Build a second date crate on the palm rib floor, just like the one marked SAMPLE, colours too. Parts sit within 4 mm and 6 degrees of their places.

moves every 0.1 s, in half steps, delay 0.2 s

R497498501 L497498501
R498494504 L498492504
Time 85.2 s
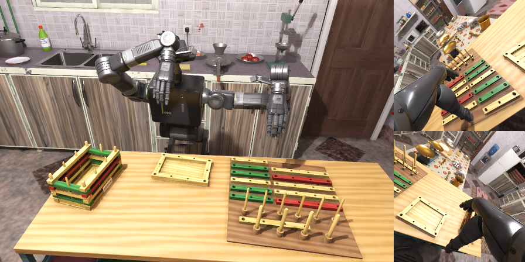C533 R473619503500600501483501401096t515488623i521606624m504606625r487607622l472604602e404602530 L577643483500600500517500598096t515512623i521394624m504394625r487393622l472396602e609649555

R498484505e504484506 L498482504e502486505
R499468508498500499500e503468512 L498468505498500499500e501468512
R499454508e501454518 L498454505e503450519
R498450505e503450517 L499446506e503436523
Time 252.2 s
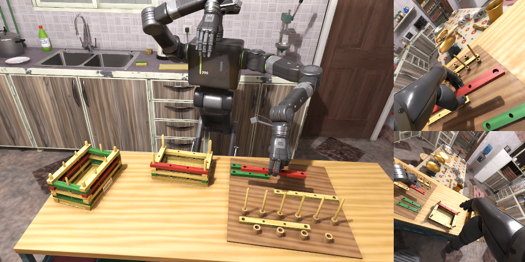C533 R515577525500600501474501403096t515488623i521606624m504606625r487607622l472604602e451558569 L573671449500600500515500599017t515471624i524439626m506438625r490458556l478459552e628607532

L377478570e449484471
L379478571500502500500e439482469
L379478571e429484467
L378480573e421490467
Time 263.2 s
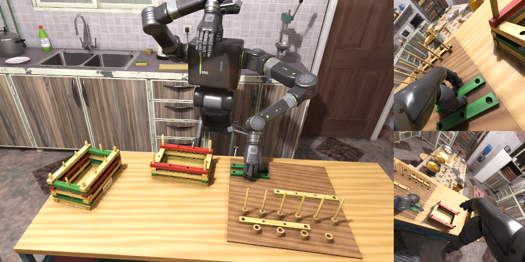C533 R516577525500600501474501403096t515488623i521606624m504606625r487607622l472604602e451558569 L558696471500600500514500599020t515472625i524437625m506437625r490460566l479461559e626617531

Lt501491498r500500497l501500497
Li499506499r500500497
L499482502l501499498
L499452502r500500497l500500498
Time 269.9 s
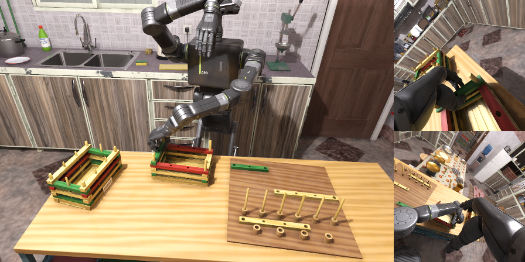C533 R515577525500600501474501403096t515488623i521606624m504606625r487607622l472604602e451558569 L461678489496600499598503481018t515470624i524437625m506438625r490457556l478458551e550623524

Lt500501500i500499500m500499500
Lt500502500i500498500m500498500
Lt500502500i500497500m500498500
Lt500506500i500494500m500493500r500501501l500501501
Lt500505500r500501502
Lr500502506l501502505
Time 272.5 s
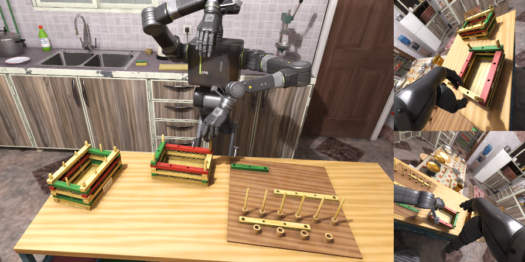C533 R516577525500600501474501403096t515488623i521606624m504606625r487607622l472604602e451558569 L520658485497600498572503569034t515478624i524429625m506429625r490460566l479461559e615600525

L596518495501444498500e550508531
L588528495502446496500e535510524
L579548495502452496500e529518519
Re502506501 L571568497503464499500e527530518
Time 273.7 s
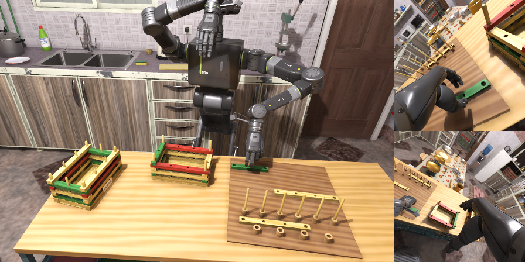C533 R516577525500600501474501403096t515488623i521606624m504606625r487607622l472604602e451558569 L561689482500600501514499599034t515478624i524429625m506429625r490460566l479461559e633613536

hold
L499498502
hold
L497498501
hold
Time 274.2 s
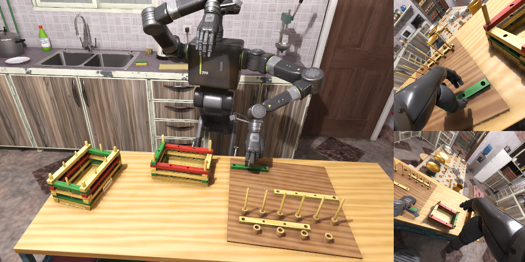C533 R516577525500600501474501403096t515488623i521606624m504606625r487607622l472604602e451558569 L561689482500600500514500599034t515478624i524429625m506429625r490460566l479461559e633613536

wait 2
L497518503
L497538503
L498542504
L499526502
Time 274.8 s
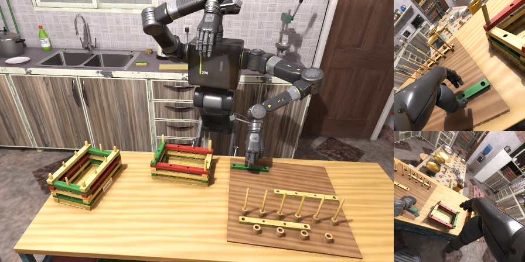C533 R516577525500600501474501403096t515488623i521606624m504606625r487607622l472604602e451558569 L561690482500600500514500599034t515478624i524429625m506429625r490460566l479461559e633613536

L499510502
hold
hold
Lt500498500i500502500m500502500
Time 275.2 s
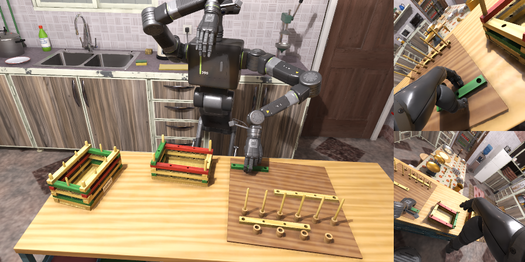C533 R516577525500600501474501403096t515488623i521606624m504606625r487607622l472604602e451558569 L561696482500600501514499599034t515478624i524429625m506429625r490460566l479461559e632616535

Lt500495500i500504500m500505500
L499498502i500504500
Lt500496500i500504500m500505500
Lt500496500i500504500m500505500
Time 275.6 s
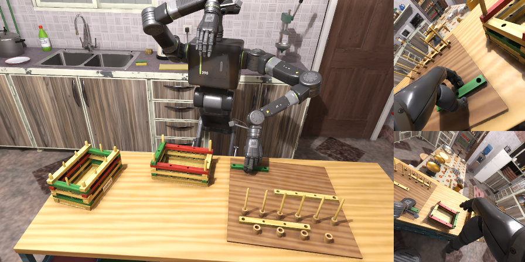C533 R516577525500600501474501403096t515488623i521606624m504606625r487607622l472604602e451558569 L561696482500600500514500599028t515475624i524431625m506432625r490460566l479461559e632617535

Lt500496500i500504500m500505500
Lt500496500i500504500m500505500
Lt500501500i500504500m500499500
Lt500498499i499500500m500501499
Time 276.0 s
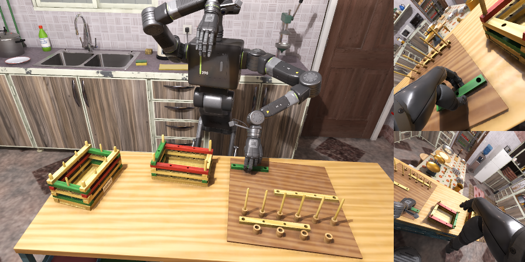C533 R516577525500600501474501403096t515488623i521606624m504606625r487607622l472604602e451558569 L561696482500600500514500599020t515471625i524436625m506437626r490460566l479461559e632617535

Lt500492498i499501499m500503498r500500499l500500499
Lt501487497i499503499m500506498r500500497l500500497
Li500505499
Lm500506498r500500497l501500497
Lr500500497l501499498
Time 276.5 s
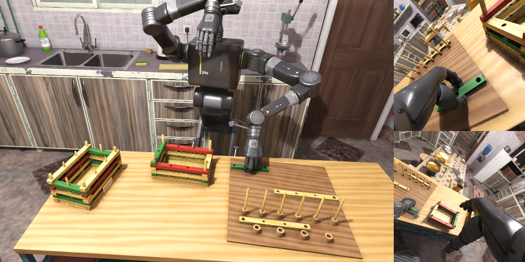C533 R516577525500600501474501403096t515488623i521606624m504606625r487607622l472604602e451558569 L561696482500600500514500599018t515470624i523436625m506437625r490460564l479461558e632617535

L497480503i499505498l501499498e504488502
L497448503r500500497l500500498e507470503
L488420501500504500500
L473404501500510500500r500499497l500500498
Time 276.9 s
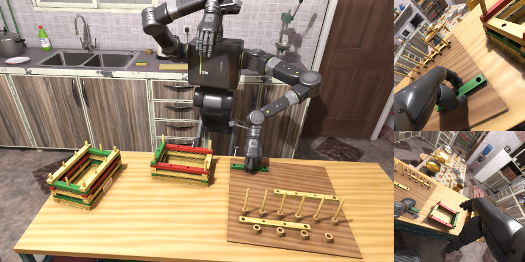C533 R516577525500600501474501403096t515488623i521606624m504606625r487607622l472604602e451558569 L561695482500600501514500599018t515470624i524437625m507437625r490460561l479460555e632616535

L463410499500524500500
L459430499500540500500
L461454498500552500500r500499499l500499499
Re503500497 L458464497499556502500e495476498
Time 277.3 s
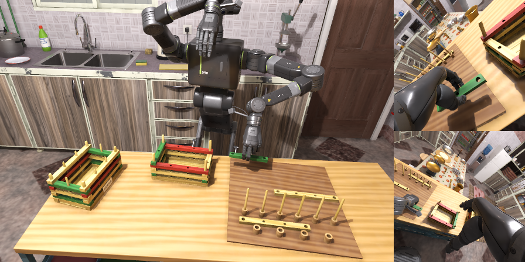C533 R516577525500600501474501403096t515488623i521606624m504606625r487607622l472604602e451558569 L556679482499600500522500598018t515470624i524437625m507437625r490459558l479460553e633608536

L453466497499556502500
L450466495499556502500m499506498r499499499l500499499
L447470496500558500500
L446470498500558500500
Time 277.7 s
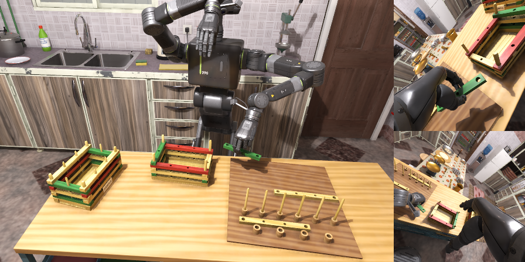C533 R516577525500600501474501403096t515488623i521606624m504606625r487607622l472604602e451558568 L548671481499600500556500583018t515470624i524437625m507437625r490459557l478459552e631604535

L446470498500556500500
L447472496499556502500
L447472496499556502500
L444472497499558502500
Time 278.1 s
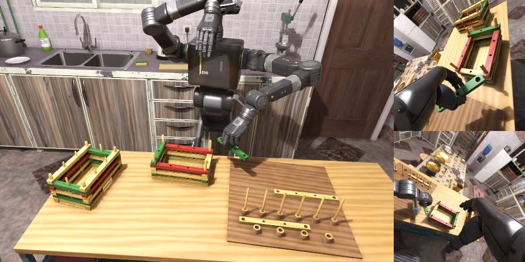C533 R515577525500600501474501403096t515488623i521606624m504606625r487607622l472604602e451558568 L537665480499600501584500554018t515470624i524437625m506438625r490458556l478458551e625602531

L444472499499558502500
L444474497499556502500e434512471
L448476499499556502500e429506473
L454484499497556501500
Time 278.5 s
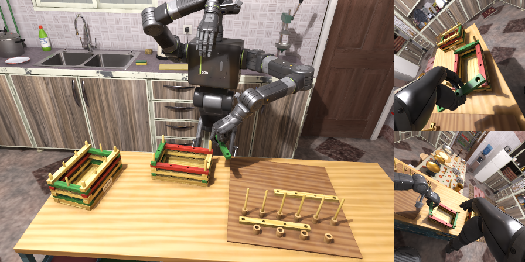C533 R516577525500600501474501403096t515488623i521606624m504606625r487607622l472604602e451558568 L526660479499600501598501517018t515470624i524437625m506438625r490458556l478458551e614606525

L462504501498544499500
L472526499500524500500
L482532501500508500500
hold
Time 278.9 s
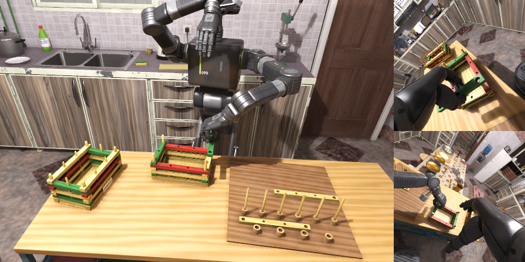C533 R515577525500600501474501403096t515488623i521606624m504606625r487607622l472604602e451558568 L517657479498600501598502481018t515470624i524437625m506438625r490458556l478458551e600608520

L498502504
hold
hold
L499500502496500500500
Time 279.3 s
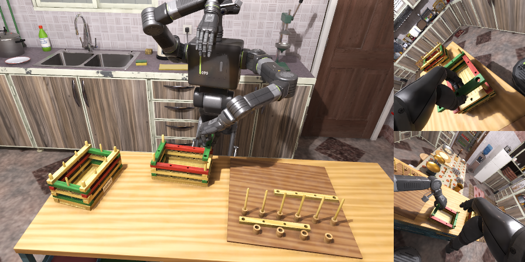C533 R516577525500600501474501403096t515488623i521606624m504606625r487607622l472604602e451558568 L515662479498600502597502477018t515470624i524437625m506438625r490458556l478458551e597611519

L500502504491500500500
L500504504
L498502504496500500500
hold
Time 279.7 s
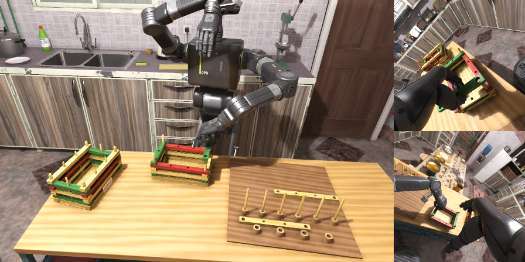C533 R515577525500600501474501403096t515488623i521606624m504606625r487607622l472604602e451558568 L515662479498600499597501477018t515470624i524437625m506438625r490458556l478458551e599611519

hold
Lt499489497r500499500
hold
hold
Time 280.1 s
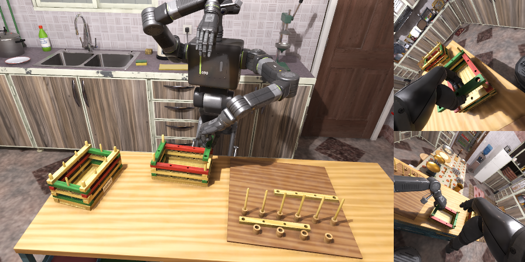C533 R516577525500600501474501403096t515488623i521606624m504606625r487607622l472604602e451558568 L515663479498600497597501477018t515470624i524437625m506438625r490458556l478458551e599611519

hold
hold
L500498504
hold
hold
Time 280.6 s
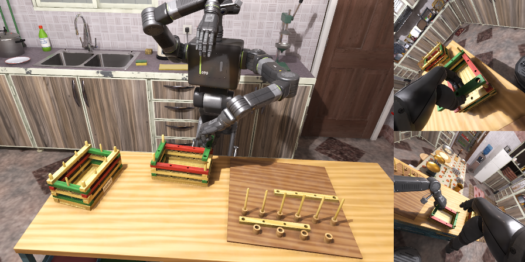C533 R516577525500600501474501403096t515488623i521606624m504606625r487607622l472604602e451558568 L515663479498600497597501477017t514470624i524437625m506437625r490457556l478458551e599611519

hold
L497496503500498500500
L497496503499496502500
L497498503499496502500t501490497i500504499m500507497
L498498504
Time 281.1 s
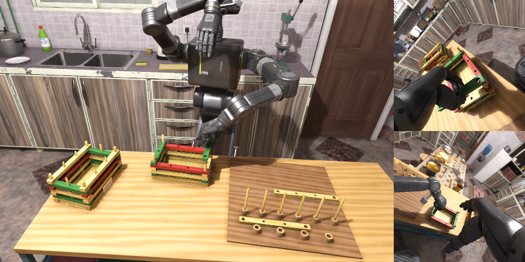C533 R516577525500600501474501403096t515488623i521606624m504606625r487607622l472604602e451558568 L515663479498600497598501478017t514470624i524437625m506437625r490457556l478458551e599611519

hold
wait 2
L499498502
L499502502501500498500
L499506502
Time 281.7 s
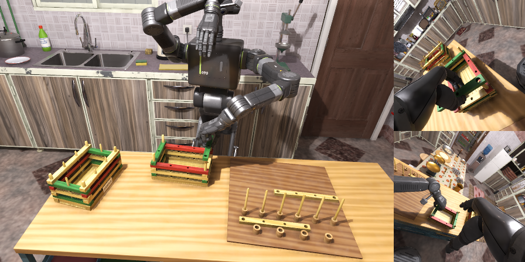C533 R516577525500600501474501403096t515488623i521606624m504606625r487607622l472604602e451558568 L515663479497600497598502480018t515470624i524437625m506438625r490457556l478458551e600611520

L497510501
L497508501
hold
hold
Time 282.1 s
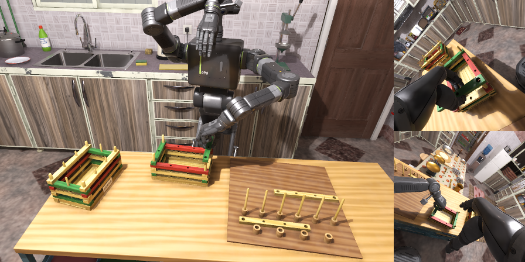C533 R516577525500600501474501403096t515488623i521606624m504606625r487607622l472604602e451558568 L515665479498600497598501480018t515470624i524437625m506438625r490457556l478458551e600611519

hold
L501514503
L501534503
L501550503502500501500e497522501
L499550502
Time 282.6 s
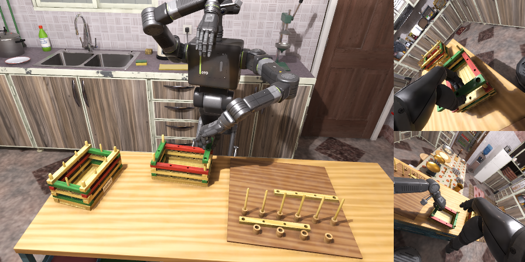C533 R516577525500600501474501403096t515488623i521606624m504606625r487607622l472604602e451558568 L515667479498600497598501480018t515470624i524437625m506438625r490457556l478458551e599612519

L498538504
L498524504
L498510504
hold
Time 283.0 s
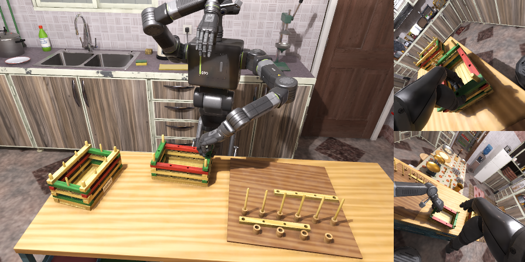C533 R516577525500600501474501403096t515488623i521606624m504606625r487607622l472604602e451558568 L515676479497600498598502480018t515470624i524437625m506438625r490457556l478458551e599617520

hold
Lt502489497i499504499
hold
L497498501
L496498500500498500500
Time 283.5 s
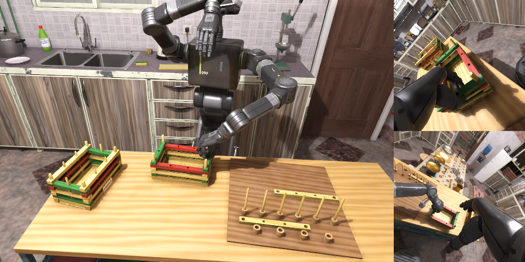C533 R516577525500600501474501403096t515488623i521606624m504606625r487607622l472604602e451558568 L515677479497600498598502480018t515470624i524437625m506438625r490457556l478458551e599618520

hold
L497498501
Lt500495499i500502500m500503499
Lt499500500i500501500m500501500
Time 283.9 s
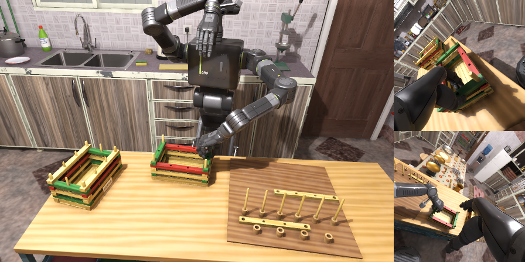C533 R516577525500600501474501403096t515488623i521606624m504606625r487607622l472604602e451558568 L515677478497600498598502481018t515470624i524437625m506438625r490457556l478458551e598618520

L499498502t500501500i500499500m500499500
Lt500501500i500498500m500498500
Lt500502500i500497500m500497500
Lt500503500i500497500m500497500
Lt500505500i500495500m500493500r500500503l501502502
Lr500501504l501502503
Li500497500r500503505l501502506
Lm500499500r500502505
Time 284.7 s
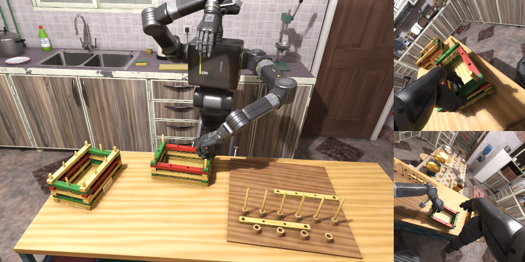C533 R516577525500600501474501403096t515488623i521606624m504606625r487607622l472604602e451558568 L515678478497600498598502481027t515475624i524432625m506432625r490457557l478459551e598618520

L499490502t500501500i500499500r500500504
L499478502r500499503l500500502
L504462500498498499500r500500502l500500502
L512448497498494499500r500500502
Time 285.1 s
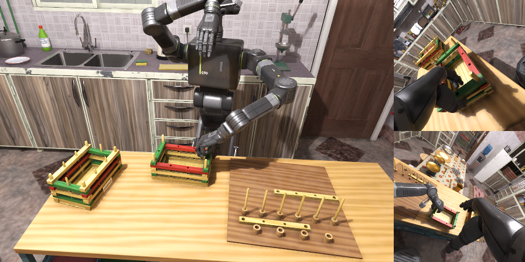C533 R516577525500600501474501403096t515488623i521606624m504606625r487607622l472604602e451558568 L515677478497600498598502481033t515477624i524429625m506429625r490460563l479461557e598618520

L539456487500482500500r500501501e536472507
L573480473502464501500e565480520
L602508462502450501500e580490527
L611520457502446501500
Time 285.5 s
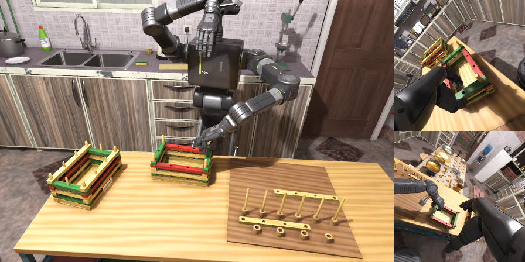C533 R515577525500600501474501403096t515488623i521606624m504606625r487607622l472604602e451558568 L518669477498600497599502486034t515478624i524429625m506429625r490459566l479461559e602613520

L615526457503444499500
L613522458501444498500
L613522458501444498500e559494535
L610520459500446500500e550494531
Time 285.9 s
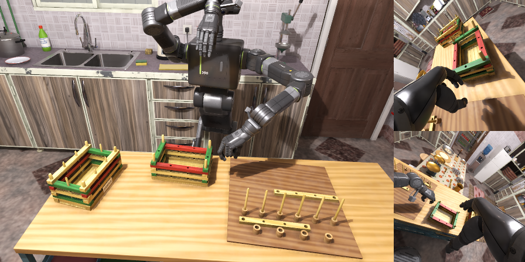C533 R516577525500600501474501403096t515488623i521606624m504606625r487607622l472604602e451558568 L540672468498600498597502522034t515478624i524429625m506429625r490460566l479461559e618612526

L615520457500444500500e542494528
L613522458500446500500e536498527
L614520459500444500500e530500522
L614524461501444498500e521500516
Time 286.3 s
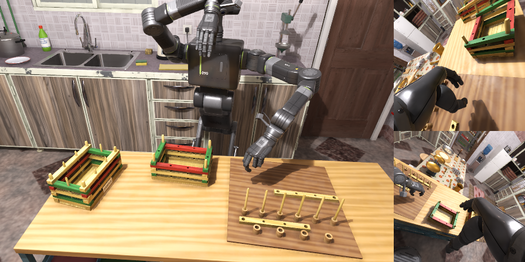C533 R515577525500600501474501403096t515488623i521606624m504606625r487607622l472604602e451558568 L563677459499600499581502558034t515478624i524429625m506429625r490460566l479461559e629611533

L613522458501444498500e513500510
L611522457501446498500e507504505
L610524459501446498500e500504500
L599520463500450500500
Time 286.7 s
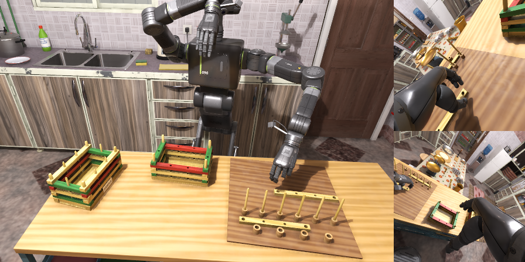C533 R516577525500600501474501403096t515488623i521606624m504606625r487607622l472604602e451558568 L586682450499600499553501585034t515478624i524429625m506429625r490460566l479461559e634611537

L582512468500458500500
L556510481501472498500
L528504491499486497500
L510500498
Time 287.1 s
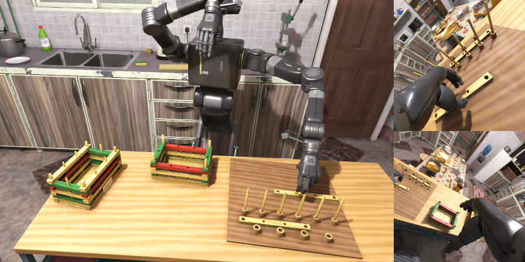C533 R516577525500600501474501403096t515488623i521606624m504606625r487607622l472604602e451558568 L607687442499600500521500598034t515478624i524429625m506429625r490460566l479461559e634613536

hold
L497496503500500500500
hold
L498500504
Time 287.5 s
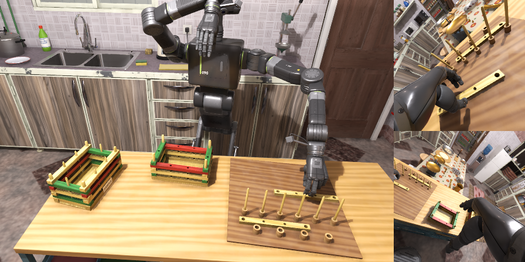C533 R515577525500600501474501403096t515488623i521606624m504606625r487607622l472604602e451558568 L612688440500600500514500599034t515478624i524429625m506429625r490460566l479461559e633613536

L498512504
L497526503
L497530501
L499528502
L499520502
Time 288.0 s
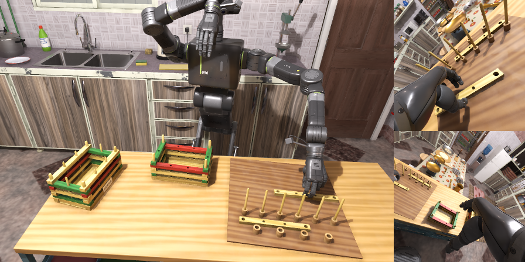C533 R516577525500600501474501403096t515488623i521606624m504606625r487607622l472604602e451558568 L611691440500600500515500599034t515478624i524429625m506429625r490460566l479461559e632615536

L498514504
hold
hold
hold
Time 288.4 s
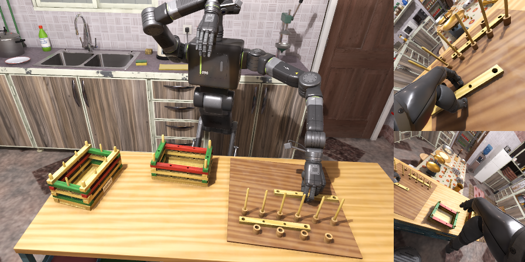C533 R516577525500600501474501403096t515488623i521606624m504606625r487607622l472604602e451558568 L611696440499600500514500599034t515478624i524429625m506429625r490460566l479461559e631617535

Lt500495500i500505500m500505500
hold
Lt500495500i500505500m500505500
Lt500496500i500505500m500506500
Lt500496500i500505500m500505500
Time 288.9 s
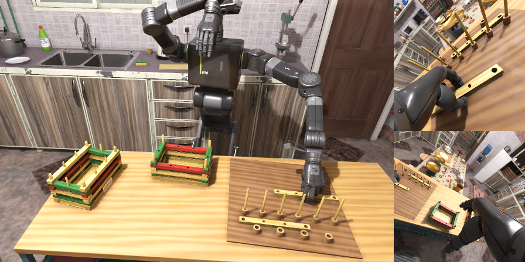C533 R516577525500600501474501403096t515488623i521606624m504606625r487607622l472604602e451558568 L611696440500600500514500599027t515474624i524433625m506432626r490460566l479461559e631617535

Lt500496500i500505500m500506500
Lt500499499i500501499m500502499
Lt500494498i499502499m500503498r500500499
Lt501489497i499504499m500504498r500500497l500500497
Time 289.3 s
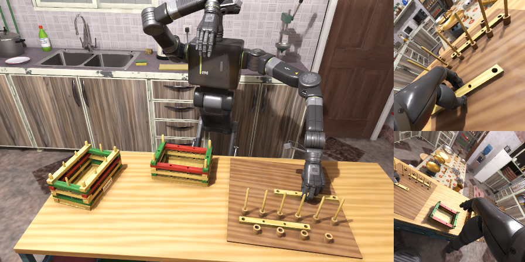C533 R516577525500600501474501403096t515488623i521606624m504606625r487607622l472604602e451558568 L611696440500600500514500599019t515472625i524437626m506438626r490460566l479461559e631617535

Lt501488497i499505499m500505498l501500497
Lr500500497
Lt501489497i499506498m499506498r500500497l501499498
Ll501499498
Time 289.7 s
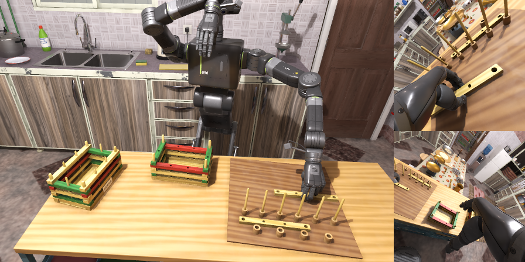C533 R516577525500600501474501403096t515488623i521606624m504606625r487607622l472604602e451558568 L611696440500600500514500599018t515470624i524437625m507438625r490460563l479461556e631617535

Lr500500497l500500498
Ll500500498
L498492504r500499497l500500498
L497466503
L492432503l500499498e513466506
L467402505e515448511
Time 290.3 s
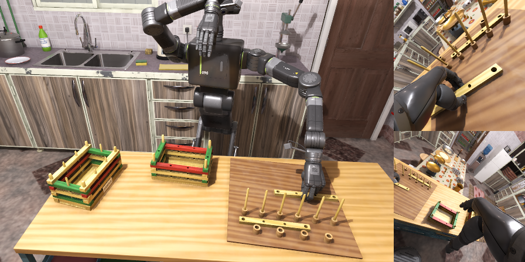C533 R516577525500600501474501403096t515488623i521606624m504606625r487607622l472604602e451558568 L611696440500600500514500599018t515470624i524438625m506438625r490460559l479460553e631617535

L439392514500502500500t500489497r500499499e512448507
L402406520e498452499
L380434524e482462487
L365452523500502500500r499499499l500499500e467468476
